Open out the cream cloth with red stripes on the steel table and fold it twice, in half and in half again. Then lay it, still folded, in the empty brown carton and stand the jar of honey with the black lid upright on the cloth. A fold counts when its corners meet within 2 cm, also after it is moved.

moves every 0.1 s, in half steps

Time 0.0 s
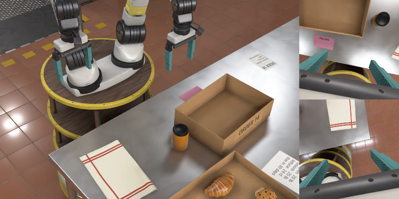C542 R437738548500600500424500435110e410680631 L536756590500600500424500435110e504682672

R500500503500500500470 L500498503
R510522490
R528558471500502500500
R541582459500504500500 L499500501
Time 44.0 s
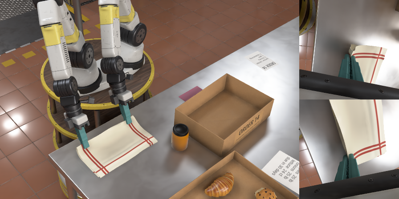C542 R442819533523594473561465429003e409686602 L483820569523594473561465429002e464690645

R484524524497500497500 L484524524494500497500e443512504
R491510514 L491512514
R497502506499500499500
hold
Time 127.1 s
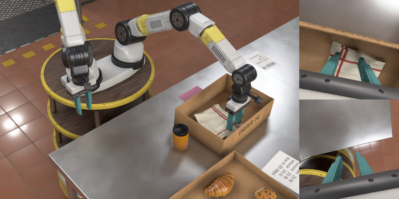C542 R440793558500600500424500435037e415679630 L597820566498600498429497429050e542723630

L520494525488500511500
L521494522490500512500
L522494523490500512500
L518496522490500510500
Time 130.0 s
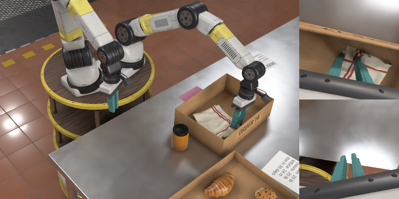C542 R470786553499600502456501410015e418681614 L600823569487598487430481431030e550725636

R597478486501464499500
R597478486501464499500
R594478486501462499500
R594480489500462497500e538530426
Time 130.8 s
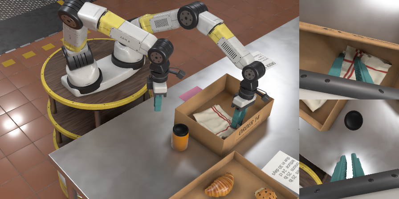C542 R516779548498600504511504401015e437694585 L600823569487598487430481431030e550725636

R602508503500474497500
R603510505500474497500
R602510506500474500500
R602510506500474500500
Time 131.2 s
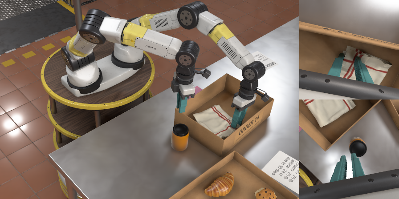C542 R539782549497600504530505405015e455705576 L600823569487598487430481431030e550725636

R602510506500474497500
R602512503500472497500
R600518505500472500500
R592538504500476500500
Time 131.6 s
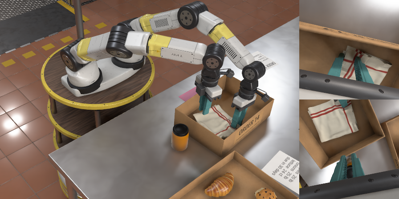C542 R562785550497600505549506413015e478720576 L601823569487598487430481431030e550725636

R578558504499480499500
R551578502499488499500
R530592502
R513590502
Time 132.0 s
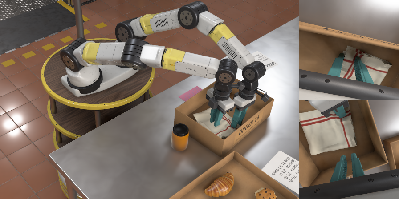C542 R572801550496600504556506417015e491735577 L601823569487598487430481431030e550725636

R504580502500500497500
R501562501
R500544500e505528487
R499524501
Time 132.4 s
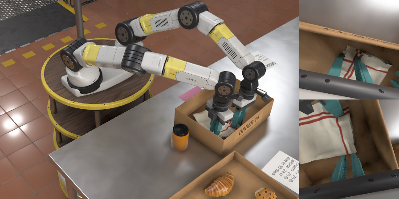C542 R574816550497600504556505417015e492739575 L601823570486598487430481431030e550725636

hold
hold
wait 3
R496498501
R493498498
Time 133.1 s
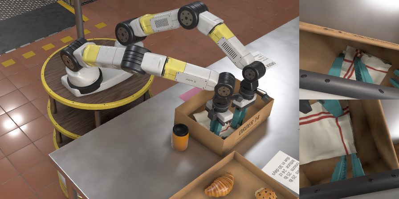C542 R574817550497600505556505417015e491740574 L601823569486598487430481431030e550725636

hold
R496498501
hold
hold
R496510501
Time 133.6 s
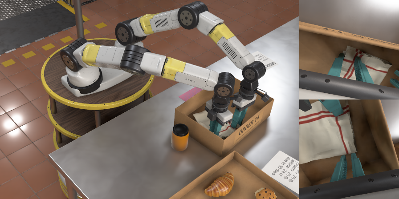C542 R573817550497600505556505417015e491739574 L601823569486598487430481431030e550725636

R496520501
R497520500
R497516500
R497512500
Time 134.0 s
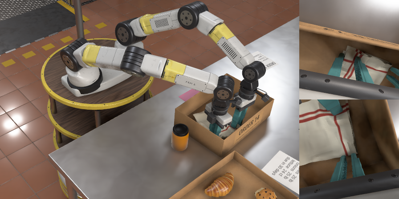C542 R573821550497600505556505417015e491741573 L601823569486598487430481431030e550725636

R497508500
R496508501
R497508503
hold
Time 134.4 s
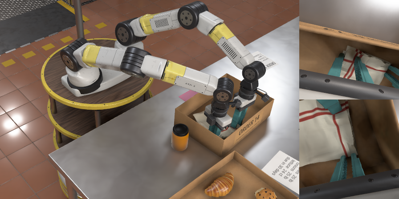C542 R573823550497600504556505417015e491742573 L601823569486598487430481431030e550725636

hold
hold
R496500501
R496502501 L497496500499500501500
R497502500 L496494498496500504500
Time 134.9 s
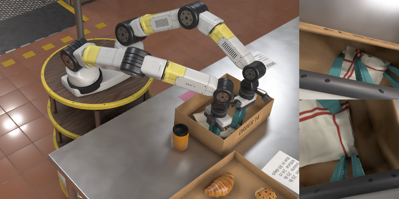C542 R573824550497600504556505417015e491742573 L601823569486598486431480431030e550725637

L494492500493500507500
L493490498493500507500
L492490494493500507500
L488492490
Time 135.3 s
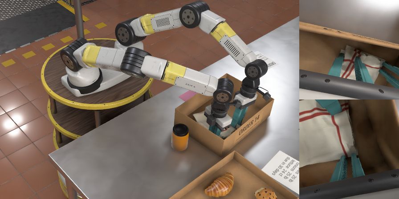C542 R573824550497600504556505417015e491742573 L600821569481596481432474432030e552725639

L482498487
L479498484
L483498488
L489498494
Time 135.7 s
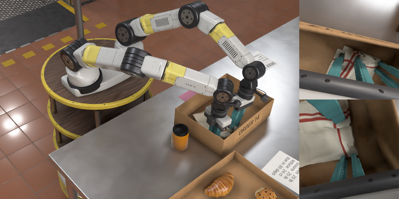C542 R573824550497600505556505417015e491742573 L596821565481596481432473432030e551725638

hold
hold
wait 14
L497494500493500507514
L496492498485500514500
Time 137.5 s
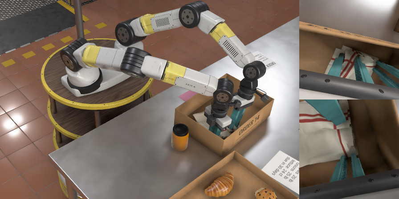C542 R573824550497600505556505417015e491742573 L596821565479595479432470433030e551725638

L499490501483500516500
L499488501483500516500
L501490504487500512500
L505494509491500508500
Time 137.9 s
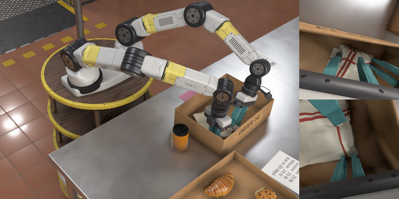C542 R573824550497600504556505417015e491742573 L597819565468589468437454437044e557728644

L507496510
L507498510
L501498507
hold
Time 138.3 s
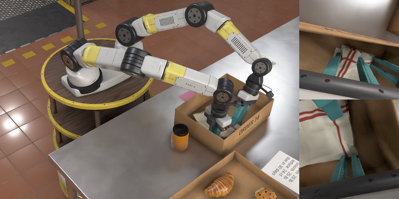C542 R573824550497600504556505417015e491742573 L598819567467588467437453438044e558729646

hold
L497498500
L496498498500500500516
L492496494
L486494491
L481492485
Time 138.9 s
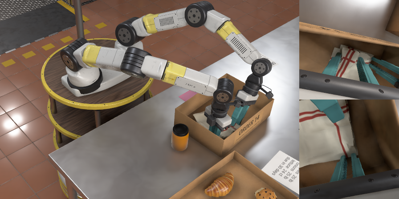C542 R573824550497600504556505417015e491742573 L597818566467588467437453438044e558728645

L478494482
L479496484
L483498488
L489498491
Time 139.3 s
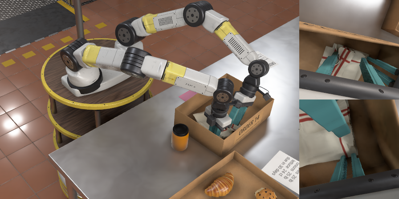C542 R573824550497600504556505417015e491742573 L593818563467588467437453438060e556727644

L494498497
hold
hold
hold
L499498499492500491500
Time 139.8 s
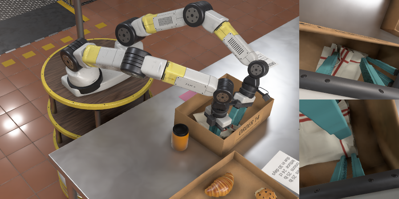C542 R573824550497600504556505417015e491742573 L593818562467588467437453438060e556727643

L500498497484500480500
L502496496481500477500
L503496492481500477500
L507498490481498477500
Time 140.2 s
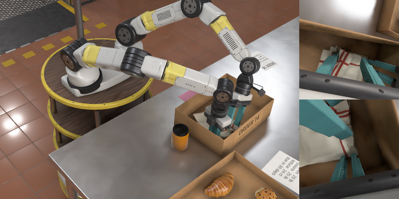C542 R573824550497600505556505417015e491742573 L594818561481587455430456444060e553719650

L507498488479498478500
L509498489479500478500
L509498489482500478500
L506500492488498487500
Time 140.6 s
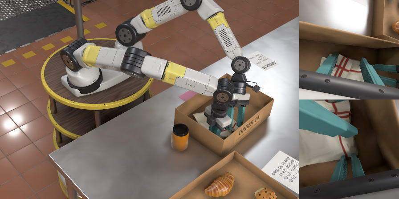C542 R573824550497600505556505417015e491742573 L596818558495582443423460450060e553715656

L503500494
L500500497
L497498497
hold
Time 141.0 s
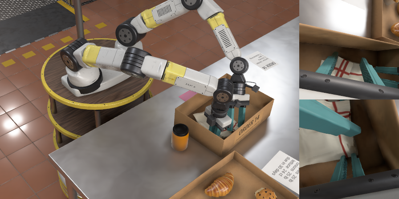C542 R573824550497600504556505417015e491742573 L597818557497581441423460450060e554716657

hold
L499500501
R496500501 L501502501
L501504501
L499504501
